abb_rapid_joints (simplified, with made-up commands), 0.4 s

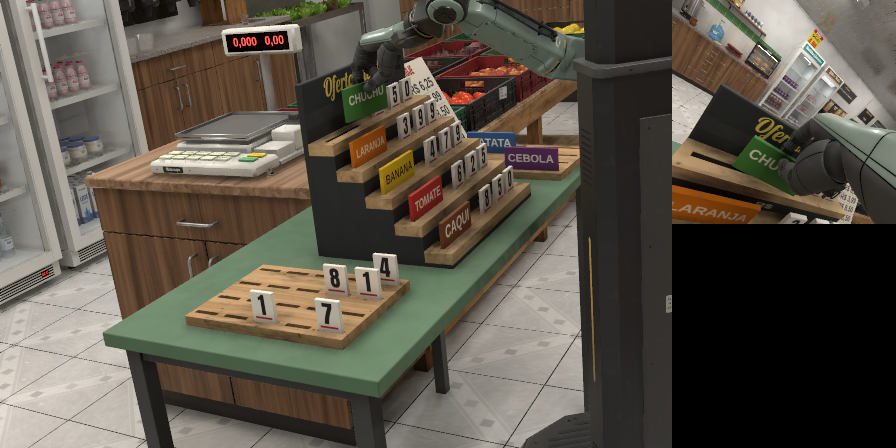R joints -96 -5 129 -49 -88 47, 203 429 1081, 31 20 -93, 77 53 36, 0, tips 25 70 139, 29 90 152, 7 41 110, -13 45 71. Torso joints 787. Base. Camera -1482 641 1391, 95 -6 -32, -10 -99 -13
MoveAbsJ [-95.8,-5.3,129.1,-48.8,-87.8,46.7], v10, fine, tool0;
g_MoveTo 0.0;
Set_thumb [24.7,70.2,139.4];
Set_index [28.6,89.7,152.2];
Set_middle [7.2,41.3,110.2];
Set_ring [-13.2,45.3,71.0];
Set_torso [786.6];
Set_base [0.0,0.0,0.0];

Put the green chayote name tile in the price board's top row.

MoveAbsJ [-97.2,-3.0,125.7,-46.0,-84.0,45.1], v150, fine, tool0;
Set_thumb [23.2,75.5,136.5];
Set_index [28.2,84.1,151.6];
Set_middle [7.3,40.8,109.3];
Set_ring [-13.3,45.5,71.7];
Set_base [0.1,0.0,0.0];
